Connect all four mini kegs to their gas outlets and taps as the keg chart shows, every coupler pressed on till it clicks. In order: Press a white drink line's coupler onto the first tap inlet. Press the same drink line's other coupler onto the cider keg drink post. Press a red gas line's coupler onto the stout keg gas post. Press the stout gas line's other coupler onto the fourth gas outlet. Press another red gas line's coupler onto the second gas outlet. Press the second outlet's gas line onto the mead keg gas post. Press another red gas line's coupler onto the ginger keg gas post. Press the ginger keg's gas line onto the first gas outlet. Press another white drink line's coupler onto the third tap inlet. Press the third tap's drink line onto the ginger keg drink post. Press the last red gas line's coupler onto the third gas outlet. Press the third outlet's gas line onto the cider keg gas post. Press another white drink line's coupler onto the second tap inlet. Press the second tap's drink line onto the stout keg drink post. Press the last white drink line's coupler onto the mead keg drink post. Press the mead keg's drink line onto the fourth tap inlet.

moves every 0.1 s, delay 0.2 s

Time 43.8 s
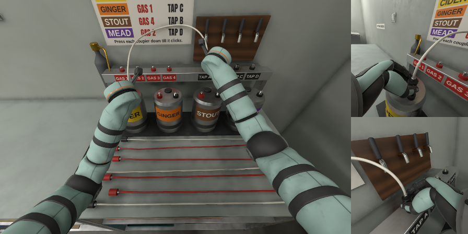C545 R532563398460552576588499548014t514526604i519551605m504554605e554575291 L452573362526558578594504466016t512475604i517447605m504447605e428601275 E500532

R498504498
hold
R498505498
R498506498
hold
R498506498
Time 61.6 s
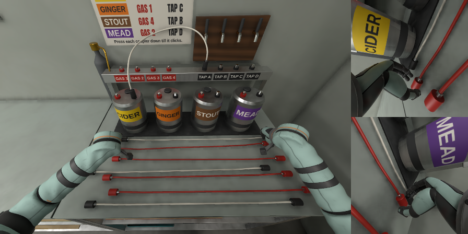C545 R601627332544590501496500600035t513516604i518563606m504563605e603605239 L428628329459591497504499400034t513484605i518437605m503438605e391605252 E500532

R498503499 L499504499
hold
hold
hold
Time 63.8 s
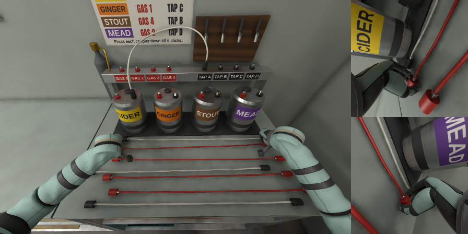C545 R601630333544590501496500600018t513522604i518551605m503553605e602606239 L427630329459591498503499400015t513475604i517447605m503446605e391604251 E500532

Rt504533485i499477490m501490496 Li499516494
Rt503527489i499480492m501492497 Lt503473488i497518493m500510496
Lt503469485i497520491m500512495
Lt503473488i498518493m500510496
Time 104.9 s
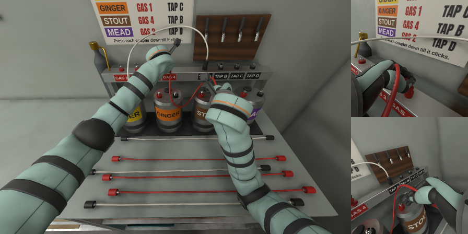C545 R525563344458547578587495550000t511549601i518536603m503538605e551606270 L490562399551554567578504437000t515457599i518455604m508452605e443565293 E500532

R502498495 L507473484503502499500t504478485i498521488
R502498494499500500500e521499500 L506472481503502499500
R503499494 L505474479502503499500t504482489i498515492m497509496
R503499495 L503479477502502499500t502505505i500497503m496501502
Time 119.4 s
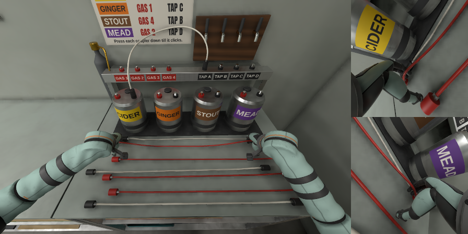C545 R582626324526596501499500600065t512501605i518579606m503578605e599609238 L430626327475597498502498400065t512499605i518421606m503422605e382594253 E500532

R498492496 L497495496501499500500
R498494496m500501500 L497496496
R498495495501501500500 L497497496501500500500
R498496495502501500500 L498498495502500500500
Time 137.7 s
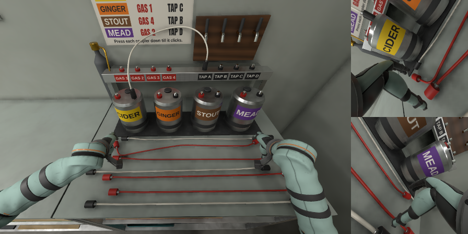C545 R584620320527595513498487599073t513497604i518581605m503585605e588619231 L430620323474596512497512401074t513502605i518417606m503415605e376592246 E500532

R500500504499495500500t500513500i500488500m500488500 L496501502499511500500t500488500i500510500m500512500
R501499505498495500500t500506500i500495500m500488500 L496501503499512500500t500494500i500510500m500512500
R501499505498495499500t500504500i500495500m500495500 L496502503499512500500t500495500i500509500m500507500
R501500504499495499500t500503500i500497500m500495500 L496502503499511500500t500496500m500505500
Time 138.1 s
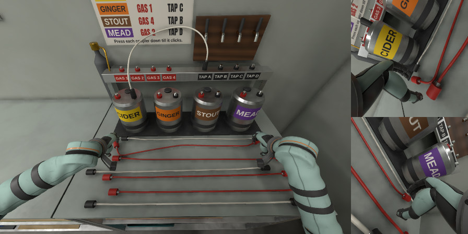C545 R585620323526596514491488599042t512513604i518566605m504569605e591617232 L429620324475596515481510402045t513488605i518431606m503430605e372586245 E500532

R501499504499495500500m500499500 L496501502499511500500m500504500
R501499504499495500500t501515497i500490498m500495499 L496501502499512500500t500493499i500506499m500504499
R501500504499495500500t500502500i500498500m500499500 L496501503499512500500t500499500i500501500m500501500
R502500504498495499500t500498500i500501500m500499500 L496501503499511500500
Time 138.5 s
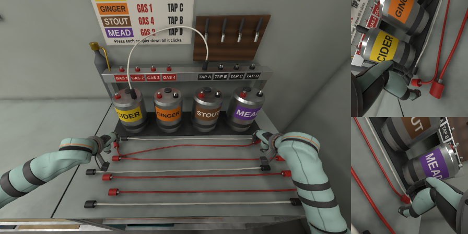C545 R586620325526596513484491598033t513517604i518562605m504563605e594614234 L429620326477596517463508407033t513484605i518438606m503438605e369581244 E500532

R501500504498496499500 L495502503499511501500i500498500
R501501504499496500500 L495502502499511501500
R501500504499495500500i500501500 L496501502499511500500
R502499504498495500500 L496501503499512500500
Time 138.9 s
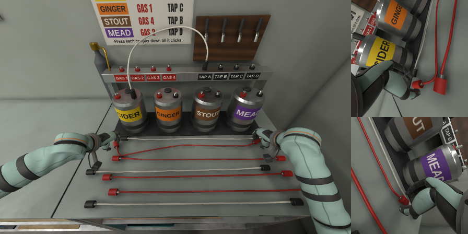C545 R587620328526596513477493597031t513518604i518561605m504562605e596612236 L428621328479596519447505415031t512483605i518439606m503438605e368577244 E500532

R501499504498495500500 L496501503498512500500
R501500503499495499500 L496501503498511500500
R501500503499495499500 L496501503499511500500
R502499504499495500500 L496501502499512500500
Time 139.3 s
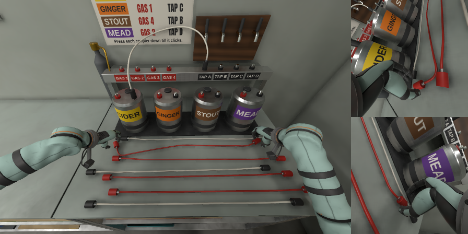C545 R589620330525596512469496595032t513518604i518561605m504562605e598610238 L428621330482596520432503426032t512483605i518439605m503438605e367573245 E500532

R502499505499495500500 L496501502499512500500
R502500505498495499500 L496501502499511500500
R502500505498495499500 L496501503499511501500
R501499504499496500500 L496501502499510501500
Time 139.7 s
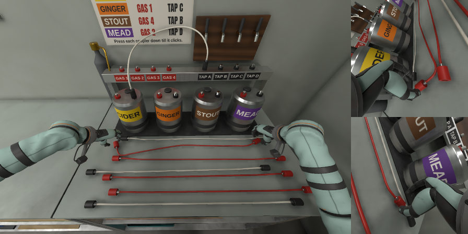C545 R591621333525596513462498592032t512517604i518561605m504562605e600607240 L428621332485597521420501440032t512483605i518439605m503438605e367570247 E500532

R500499502499497500500 L496501501499509500500
R500499501 L497501500499506500500
R499499500500498500500 L498502499500504500500
hold
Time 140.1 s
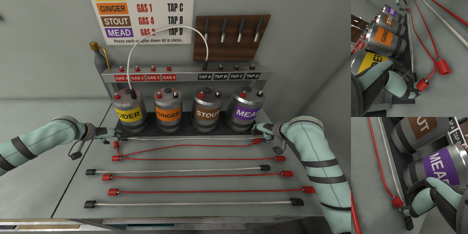C545 R592621335524596512457500590032t512517604i518561605m504562605e601606242 L427621334487597522412499452032t512483605i518439605m503438605e368570249 E500532

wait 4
L497501498
hold
hold
R499502498 L497504499
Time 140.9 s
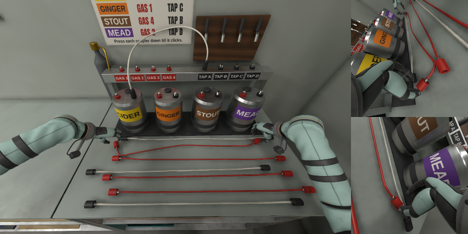C545 R592621335524596512455500589032t512517604i518561605m504562605e601606242 L427621334487597522411499455032t512483605i518439605m503438605e368570249 E500532

R499505498 L497507499
R499508498 L498511498500501500500
R499510498 L499514497
R499511498 L499514497500501500500
R498511497 L499513498
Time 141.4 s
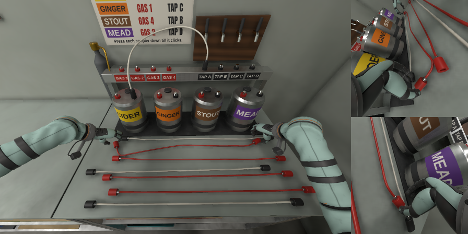C545 R592624335524596512455500589032t513517604i518561605m504562605e600607241 L427624334487597522411498455032t512483605i518439605m503438605e368573249 E500532

R498508497 L499510498
R498504498 L499506498
L498504498
R498500498
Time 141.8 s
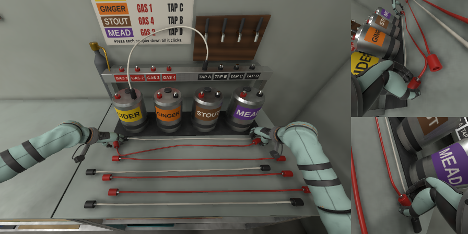C545 R592628335524596512455500589032t513517604i518561605m504562605e599608240 L428629333487597522410498456032t512483605i518439605m503438605e369575249 E500532

hold
hold
R498500500t500502500i500498500m500498500 L498500499t500496500i500503500m500503500
Rt500504500i500496500m500496500 L498499499t500494500i500505500m500505500
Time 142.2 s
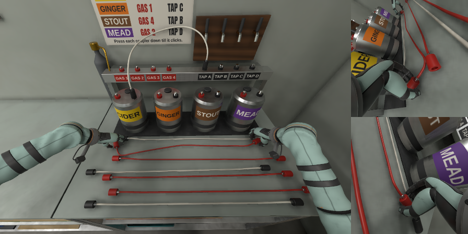C545 R592628335524596512455500589032t513517604i518561605m504562605e599608240 L427629333487597522410498456032t512483605i518439605m503438605e369575249 E500532

R499500499i500496500 Lt500494500i500505500m500505500
Rt500503500i500496500m500496500 Lt500495500i500505500m500506500
Rt500503500i500496500m500496500 Lt500495500i500505500m500506500
Ri500496500m500496500 Lt500500499i500501500m500506500
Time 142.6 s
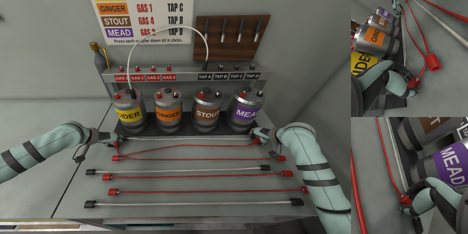C545 R592629335524596512455500589024t513521604i518557605m504558605e599608240 L428629333487597522410498456021t513477605i518444605m503444606e369575249 E500532

Rt500503500i500496500m500496500 Lt501492498i500505499m500502499
Rt500498500i500501500m500496500 Lt502476492i499514495m500506497
Rt501506499i500496499m500499500 Lt504464483i499522490m501510494
Rt502522493i499486495m500495497 Lt505462480i499525489m501513494
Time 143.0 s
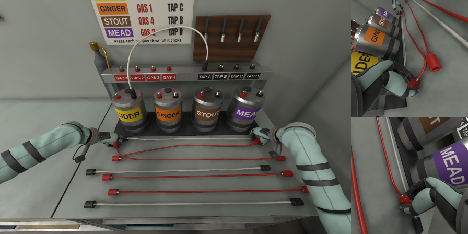C545 R592629335524596512455500589020t513522604i518555605m504554605e599608240 L428629333487597522410498456017t513476605i518446605m503446606e369575249 E500532

Rt504535484i499478490m500490495 Li500525488m501514493
Rt504536482i499476489m500488494 Lt505463480m500514494
Ri498475489m501487495
Rt505535482
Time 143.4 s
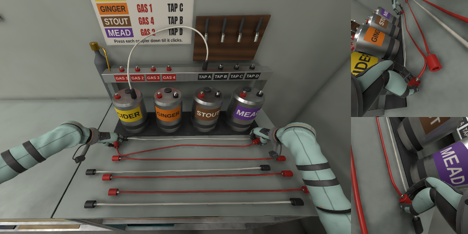C545 R592629335524596512455500589016t513525604i519553605m503554605e599608240 L427629333487597522410498456015t513474604i516446605m504446605e369575249 E500532

Ri499475488
Rm500487494
R498499499 L498500499500500499500
R497495498500501501500e495500511 L499495498500499498500
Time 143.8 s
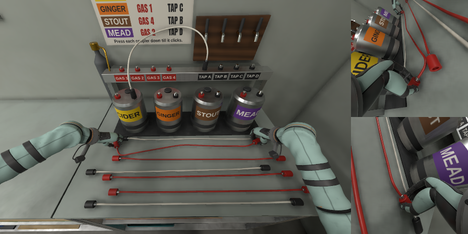C545 R592629335524596512455500589016t512525604i519553605m504553605e599608240 L428629333487597522410498456015t513474604i516446605m503447605e369575249 E500532

R496489498500502502500 L500488498500498497500
R495482497501502503500 L502481497500497496500
R494476496502503504500 L504476496499495495500
R493474496501504505500 L505476496499494493500
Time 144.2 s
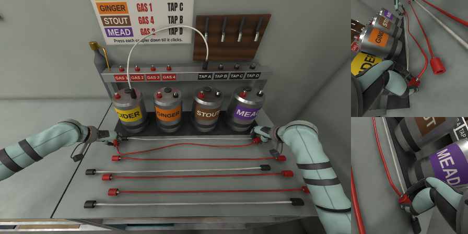C545 R591624335521597512457498590016t512525604i519552605m504553605e599608241 L429623333490597522411501454015t513474604i516446605m503447605e368572248 E500532

R492474496501504505500 L503479498500494492500
R490474497502505506500 L502483499500493491500
R489475498502505508500 L501485500499492490500
R488476498502505508500e494498514 L501487500499492491500
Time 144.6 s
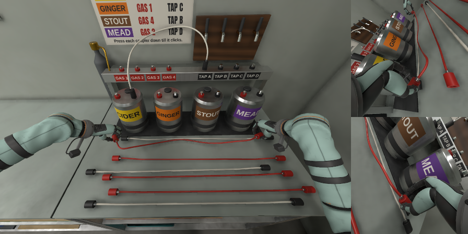C545 R587613334514598514464492593016t512525604i519552605m504553605e601605243 L432613332499598520417510445015t513474604i516446605m503447605e366568247 E500532

R486476498502506508500t507536481 L503488499499493491500
R485475498502506508500 L503489499500493490500
R485476499502506508500 L502489499500492490500
R483478500503506508500 L502490499499492491500
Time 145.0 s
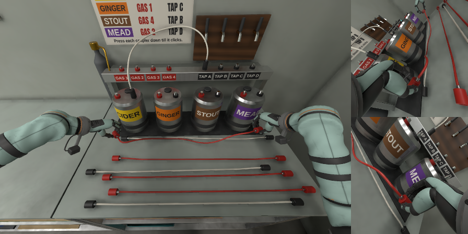C545 R582602334503599516474485595016t512525604i519552605m504553605e601604246 L434607333510598519426520436015t513474604i516446605m503447605e366567246 E500532

R483480500503506507500 L502491500499492491500
R482480500502505508500 L501492501500492491500
R482481499502505508500 L500492500500492491500t504464480
R483482499502506508500e488502512 L500493500500493491500
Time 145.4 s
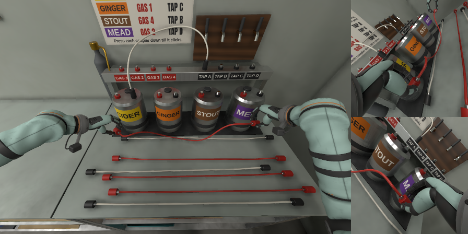C545 R574594334493598520484479597016t512525604i519552605m504553605e600602251 L437602334521596520437529427015t513474604i516446605m503447605e365566245 E500532

R485484500502506508500 L500493500500493491500
R485486500503505508500 L500494499499492491500
R485488500503505508500 L500495498499492491500
R487489500502506508500 L501495499500492490500
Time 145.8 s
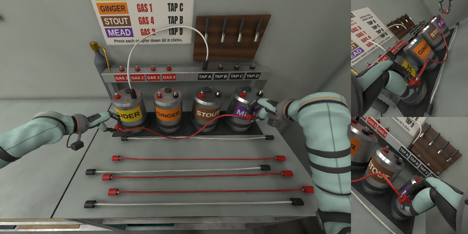C545 R567587335483595525496474597016t512525604i519552605m504553605e596602255 L439599334531593521450535420014t512474604i516446605m503447605e365567243 E500532

R487489499502506508500 L501496499500492490500
R486490499502505507500 L502495499500492491500
R486490499502505507500 L503494499500492491500
R486490499502506508500 L503493500500492491500
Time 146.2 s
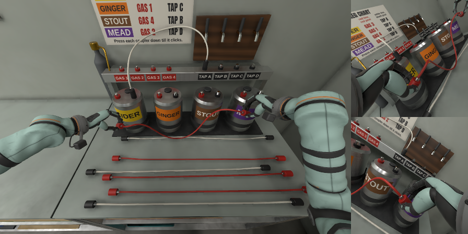C545 R562583336474592530508471596016t512525604i519552605m504553605e593603257 L441596335541588525466540415014t512474604i516446605m503447605e365572241 E500532

R487491499503506508500 L503494500499493491500
R487491499503506508500t508536481 L502494500499493491500t503464480i500526488
R487491499502505508500 L503494500500492491500
R487492499502505508500 L504493500500492491500
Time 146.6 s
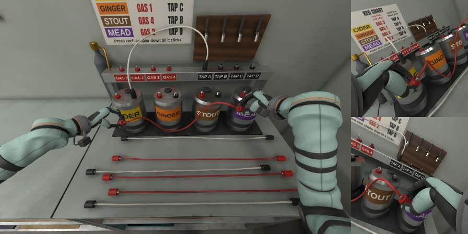C545 R556579337466587536520469593016t513525604i519552605m504553605e588605259 L444592335549582529481542411014t512474604i517446605m503447605e367578241 E500532

R488493499502506507500e486507502 L504493500500492491500i498524489
R487492499502506507500 L504493499500492491500
R486491500502505508500m500490495 L504492500499492491500t508465481m501516492
R487492500502505508500 L504491500499492491500
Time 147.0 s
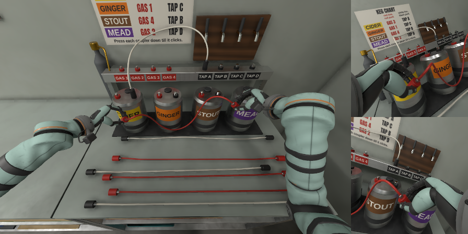C545 R552575338460581542532469590015t515524604i519552605m504551604e582607262 L447588336556575535497543410014t507473604i518447605m503445606e372588241 E500532

R488493499502506508500 L505490500500492491500t510465481
R488493499502506507500 L505490501500492491500
R487494499503506507500 L506490502500492491500
R486494499503506508500t503536480m501491496 L508490502500493491500
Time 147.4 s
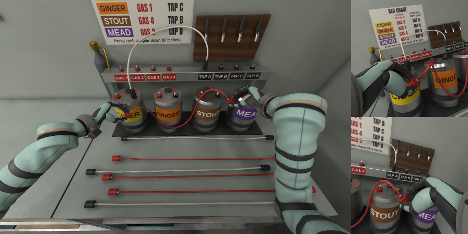C545 R547572339454575548543471585015t516524604i519552605m503551604e575608263 L451583337561568541514541410014t508473604i518447605m503446606e378596244 E500532

R487494499502505508500 L509490502499493491500t510465481
R488494500502505507500 L509489503499492491500
R488494500502506507500 L509489504500492491500
R489494499502506508500 L510488504500492491500
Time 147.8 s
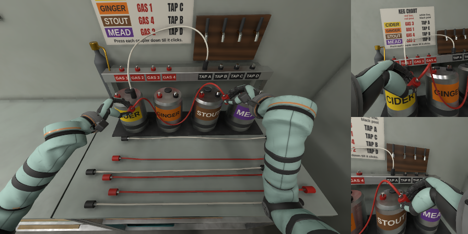C545 R542569340450567555554474580015t515525604i519553605m504552604e568610264 L456578339565560547529537412014t509473604i518447605m503446605e387602249 E500532

R489495499502505508500 L509489504500492491500
R488496500503505507500 L510489504500492491500t509464480i499525488m501513494
R488496500503506507500 L511488504499493491500
R489497500502506507500e508500498 L511487505499493491500
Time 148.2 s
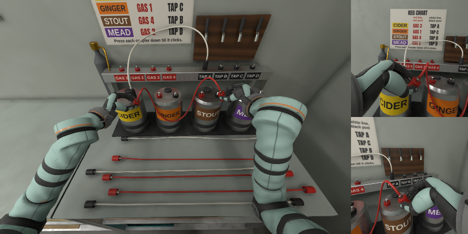C545 R538567341448558562564478574015t515525604i519553605m504552604e561611264 L461573342566551555545532416014t511473604i518447605m503447605e399608255 E500532

R489497500502505508500t503535481e515499499 L512486506500492491500
R490498500502505508500e512500499 L513486506500492491500
R489498499502506507500e512499499 L513486505499492491500
R488498499503506507500e513498499 L513486505499492491500
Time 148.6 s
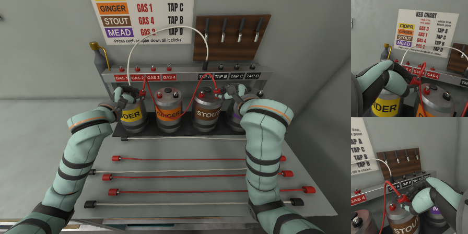C545 R534565342447550568572485567014t514526604i519552605m504552604e559611264 L467566345566543562558524422013t515473604i516447605m504449604e414610262 E500532

R489498500503505508500e511499499 L513486505500492491500
R489499500502505508500e512499501 L514487505500493491500t502465481e535489519
R489499500502505507500e513498502 L515486506499493491500e528484521
R489499501502505507500e510498501 L515486507499492491500e523480522
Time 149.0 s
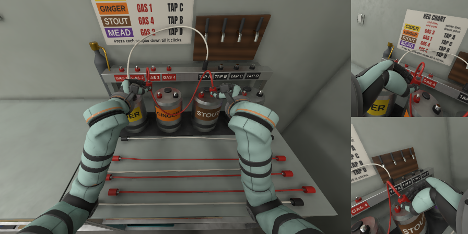C545 R530564342448541575580492560014t514526604i519552605m504552604e558611265 L474560348564535569569514429012t516473604i516447605m504449604e428609267 E500532

R490499501502505507500e511498501 L514486506500492491500e520478521
R491500500502505506500e513498501 L513487505500494492500t501466481i501526487m500509495e519479519
R492501499502504505500 L511488504500495494500t500467482i501526487m500510495
R494500499502503504500e512499500 L507492502499496496500t503479488i500519491m500505499
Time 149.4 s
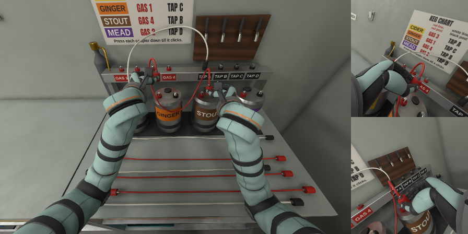C545 R527563344450533580585499553014t513526603i519552605m504552604e556611265 L481554352560528575578504437000t515459599i516454603m504456601e436603274 E500532

R495500500 L504495500499498497500t499513506i501494502m499492505
R501500497500499499500 L496502497501501501500t499509506i500499502m500497505
R501500496 L494504496t499506504i500501501m500499503
Lt499500502m500503501
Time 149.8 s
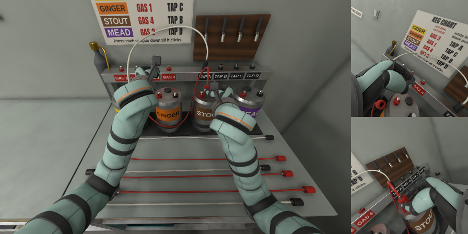C545 R527563344451530582586501551014t513527603i519552605m504552604e556611265 L482552353558526577579502439000t513464602i518451605m504453604e439601275 E500532

Lt500498501i500505500m500505500
R498500499
Lt500498500i500505500m500501500
Lt502482492i499511495m500506497
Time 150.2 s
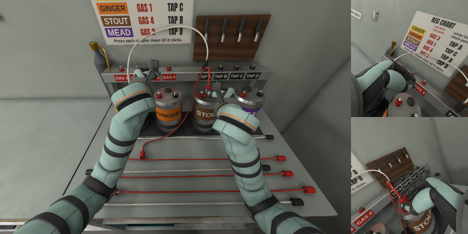C545 R527563344451530582586501552014t513527603i519552605m504552604e556611265 L482552353558526577579502439000t513465605i518455606m504457606e439602275 E500532

Lt503475488i498515492m500508495
Lt504471484i498518490m501510494
Lt506467478i497522487m501512493
Lt506474482i497518489m502509495
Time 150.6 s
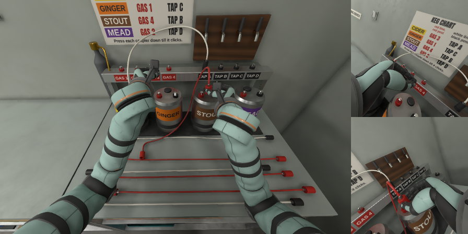C545 R527563344451530582586501552014t513527603i519552605m504552604e556611265 L482552353558526577579502439000t512456602i519460604m502460604e439602275 E500532

Lt506479485i498516490
Lt506479485i498516490m500504498
R498501497499500499500t504528487i498479490m499492497 Li498516490
R501504496498498497500t502521492i498484493m499494498
R506507495498497495500t502516495i499487496m500496499 Lt506480485
